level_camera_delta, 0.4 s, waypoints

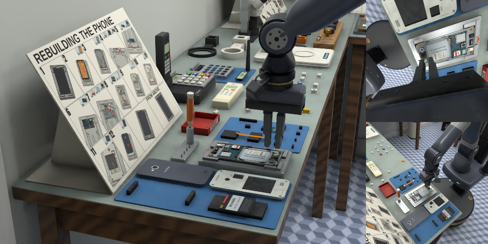R 177 488 1035, 0 100 0, -94 -1 34, 11. Base. Camera 537, -1 39 92, 100 2 0

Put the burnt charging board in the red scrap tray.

R507512489499500499500 B500500500
